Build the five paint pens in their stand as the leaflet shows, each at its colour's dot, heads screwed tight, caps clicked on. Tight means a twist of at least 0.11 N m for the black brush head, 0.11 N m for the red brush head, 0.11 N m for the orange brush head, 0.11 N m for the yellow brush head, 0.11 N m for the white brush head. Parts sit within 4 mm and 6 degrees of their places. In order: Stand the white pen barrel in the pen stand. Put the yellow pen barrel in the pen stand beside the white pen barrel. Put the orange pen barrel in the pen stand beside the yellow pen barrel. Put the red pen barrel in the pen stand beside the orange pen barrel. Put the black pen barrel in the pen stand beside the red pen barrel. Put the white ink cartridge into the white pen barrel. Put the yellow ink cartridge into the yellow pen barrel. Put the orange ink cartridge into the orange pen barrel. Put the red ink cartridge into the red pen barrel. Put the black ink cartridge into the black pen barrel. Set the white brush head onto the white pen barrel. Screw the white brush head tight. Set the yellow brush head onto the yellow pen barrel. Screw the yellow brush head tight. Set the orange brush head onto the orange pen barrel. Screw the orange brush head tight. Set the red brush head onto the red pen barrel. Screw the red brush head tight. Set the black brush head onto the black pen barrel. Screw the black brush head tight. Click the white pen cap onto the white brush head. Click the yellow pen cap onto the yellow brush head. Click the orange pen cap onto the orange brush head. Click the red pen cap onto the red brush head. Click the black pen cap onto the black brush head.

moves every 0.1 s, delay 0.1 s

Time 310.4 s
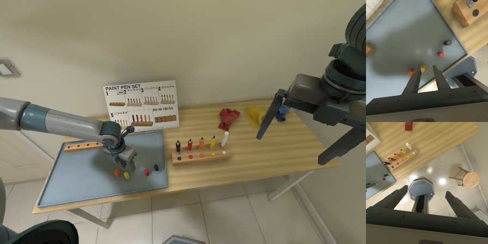C548 R569582305500600500586500450128e650534286 L436681335501600500593500463040e369566317

L485523495
L494512497
L498504498
hold
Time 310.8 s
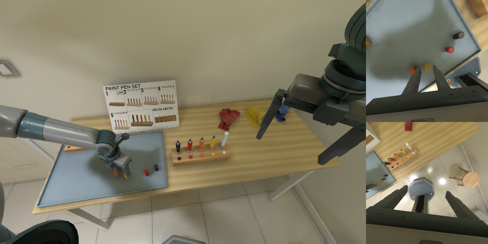C548 R569582305500600499586500450128e650534286 L432688334500600500593500464040e368568315

hold
hold
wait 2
L502499500
L502500500
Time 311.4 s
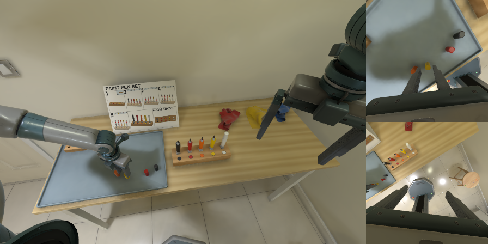C548 R569582305500600499586500450128e650533286 L432688334500600500593500464040e368568316

hold
hold
hold
L502506499
L503514498
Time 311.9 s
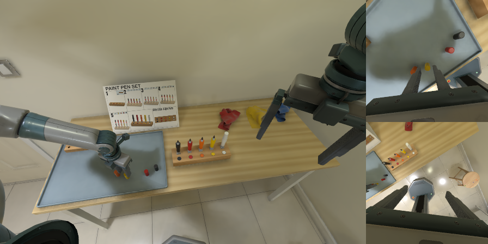C548 R569582305500600499586500450128e650533286 L432688334500600500593500464040e369568316

L503520498
L503521499
L502515499
hold
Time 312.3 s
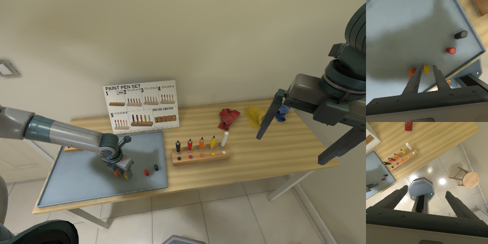C548 R569582305500600499586500450128e650533286 L433695334500600500593500464040e371572318

hold
hold
hold
L500499500
L500499500500500500460
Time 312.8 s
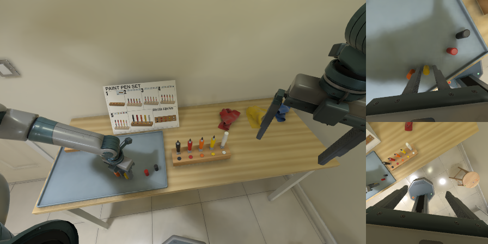C548 R569582305500600499586500450128e650533286 L433695334500600500593500464040e371572318

hold
L500499500
hold
hold
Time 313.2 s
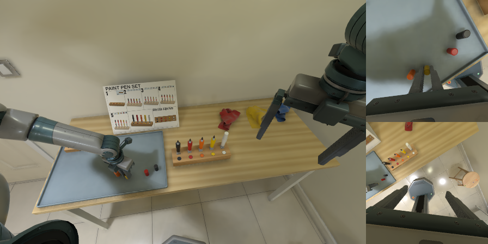C548 R569582305500600499586500450128e650533286 L433695334500600500593500464019e371572318

L500499499
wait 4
L500499498
hold
hold
L501486499
L504472501
L514455505
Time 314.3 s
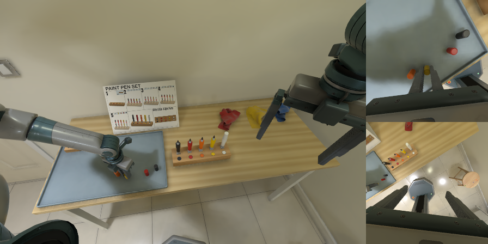C548 R569582305500600499586500450128e650533286 L433692334500600501593500464019e370571317

L526445508
L543442513500500500500
L556445517e533480534
L566453520e546481543
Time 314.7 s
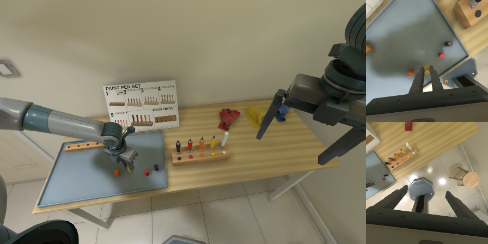C548 R569582305500600500586500450128e650533286 L444675338500600501593500464019e374564322

L573459523
L577467524
L580472524
L580477522
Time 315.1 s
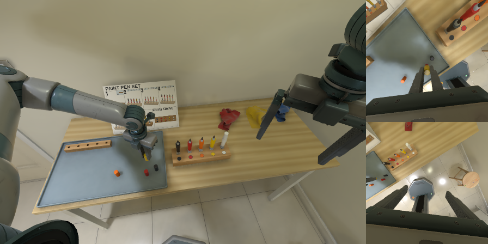C548 R569582304500600499586500450128e649533286 L471663347499600500593501464019e392560336

L579478522
L578478523
L578477524e573491525
L577477524
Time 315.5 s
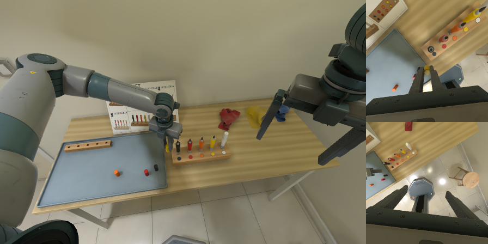C548 R569582304500600499586500450128e649533286 L492657354499600500593500464019e414558347

L576476524
L576475525
L576476526
L577481527501500499500
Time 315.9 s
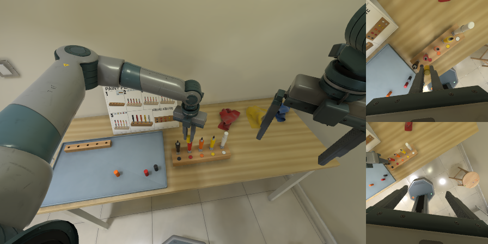C548 R569583304500600499586500450128e649533286 L517650363499600500593501464019e437556351

L576489526e576503499
L566503521
L553516515
L533524508
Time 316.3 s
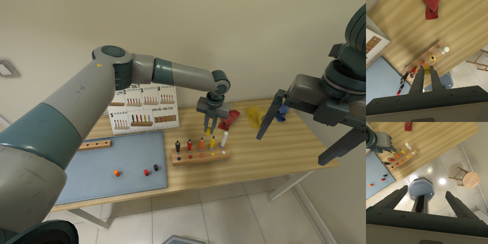C548 R569583304500600500586500450128e649533286 L538649370499600500593501464019e459558351

L515526504
L504520501
L499511500
hold
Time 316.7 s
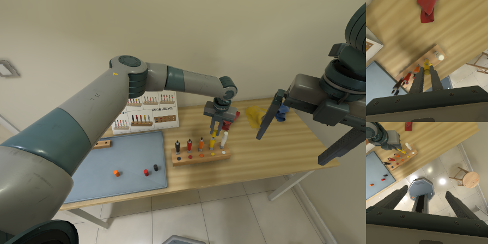C548 R569582304500600499586500450128e649533286 L543656371500600501593500464019e464563349

hold
hold
hold
hold
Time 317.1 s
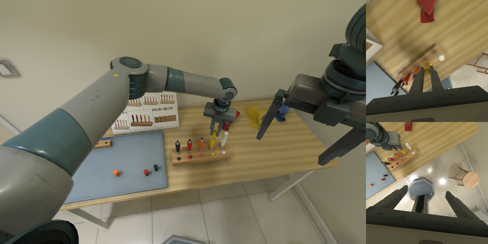C548 R569582304500600499586500450128e649533286 L543657371500600501593500464019e464563349

hold
L497499499
L497499499
hold
hold
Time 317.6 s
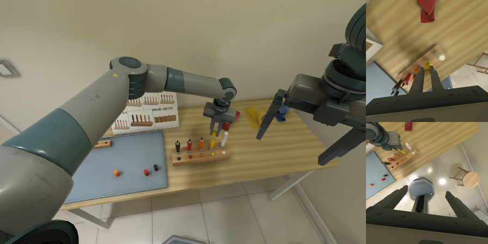C548 R569582304500600499586500450128e649533286 L542657371500600501593500464019e464563350

hold
L499500500
L499502500
L499505500
L499508500
L499510500
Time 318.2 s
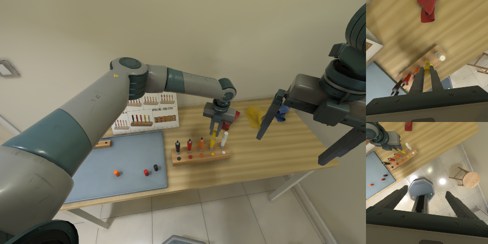C548 R569582304500600499586500450128e649533286 L542658372500600501593500464019e464564349

L499510500
L498511500
L498512500
L498513499e505507498
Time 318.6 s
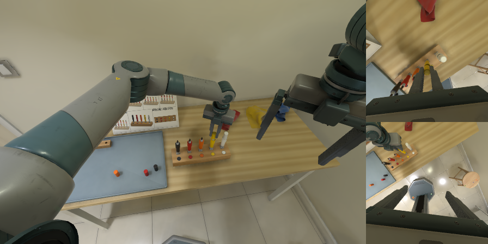C548 R569582304500600499586500450128e649533286 L542661372500600500593500464019e465567349

L498512498
L498509498
hold
L498504499
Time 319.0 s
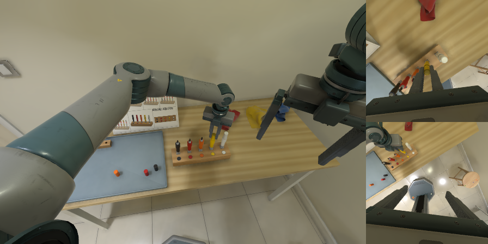C548 R569582304500600500586500450128e649533287 L543663372501600501593500464019e465567349

L498500499
L498497498
L498494498
hold
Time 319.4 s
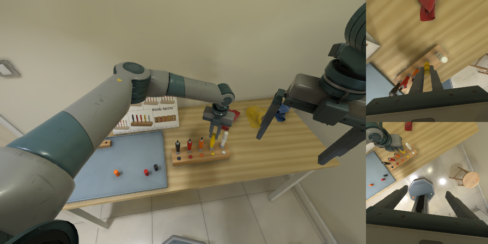C548 R569582304500600499586500450128e649533286 L543663372500600500593500464019e465566349

L498494499
hold
hold
hold
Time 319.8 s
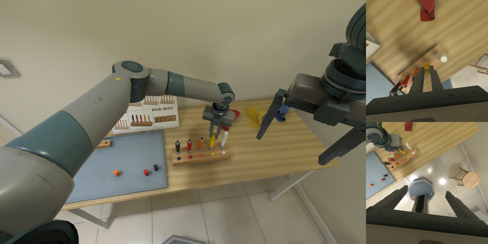C548 R569582304500600500586500450128e649533286 L542662372501600501593500464019e464566349

hold
L499502499
L498505499
L498505499
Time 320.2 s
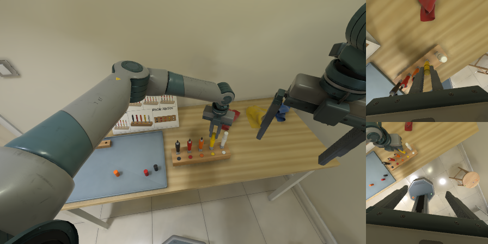C548 R569582304500600499586500450128e649533286 L542662372501600500593500464019e465566349

L498503499500500501520
hold
hold
L499499499500500500500
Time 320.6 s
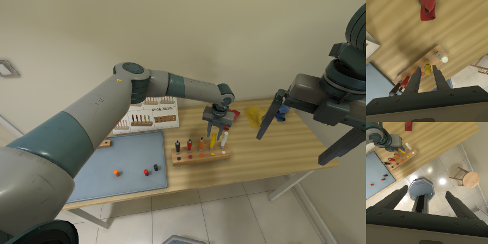C548 R569582304500600500586500450128e649533286 L542663372500600500593500464039e465567349

hold
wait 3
L500499499
hold
hold
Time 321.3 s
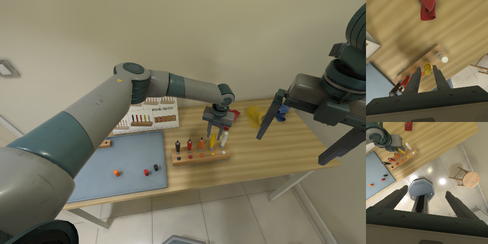C548 R569582304500600499586500450128e649533286 L542663372500600500593500464039e465567349

hold
hold
L498486499
L497473499
L493454498
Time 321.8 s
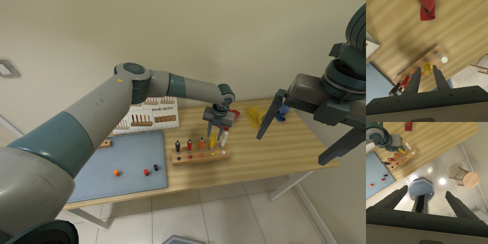C548 R569582304500600499586500450128e649533286 L542662372500600500593500464039e465565349

L486444496e480464506
L470446492e465463507
L454457487e452468507
L439478482e438480504
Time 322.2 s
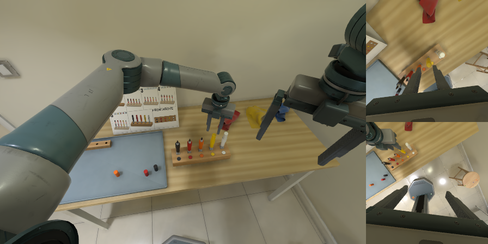C548 R569583304500600499586500450128e649534286 L537647371500600501593500464039e454555351

L429496479
L424510478
L422521477
L421526477e429509489
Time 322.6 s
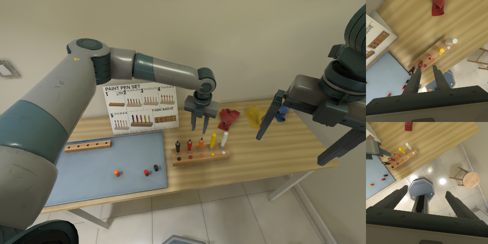C548 R569583304500600499586500450128e649534286 L516645365500600501593500464039e432553351

L421527478
L422528478
L422529479
L423529478
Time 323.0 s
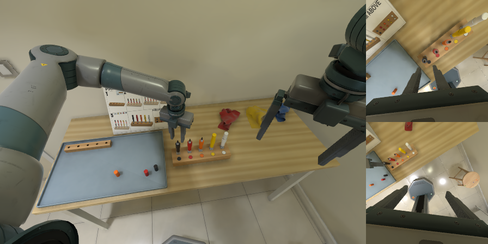C548 R569583304500600500586500450128e649533286 L491653358500600501593500464039e410556345

L423528476
L425527475e438510467
L426528474e442508465
L426529475
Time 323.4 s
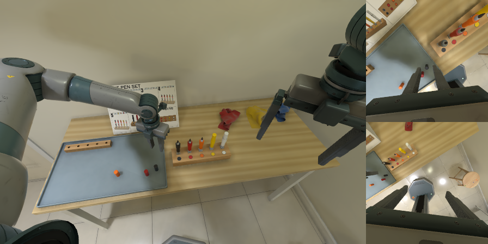C548 R569582304500600499586500450128e650533286 L465664350500600501593500464039e389560335

L424531476
L423532478
L423533479
L427535480
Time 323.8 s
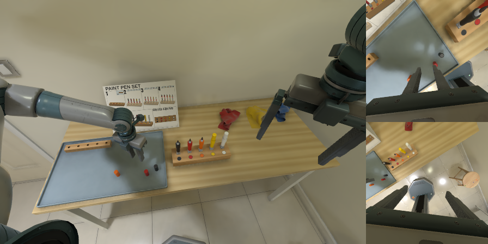C548 R569582304500600499586500450128e650534286 L444673344500600500593500464039e372562320

L434536481
L448533484
L463527488
L478518492
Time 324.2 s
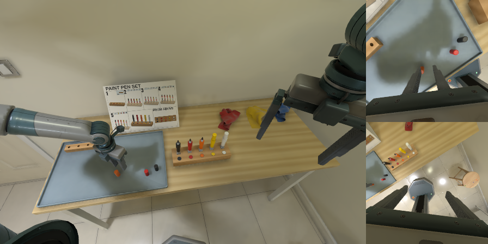C548 R569582305500600500586500450128e650534286 L424684339500600500593500464039e363565309

hold
hold
hold
hold
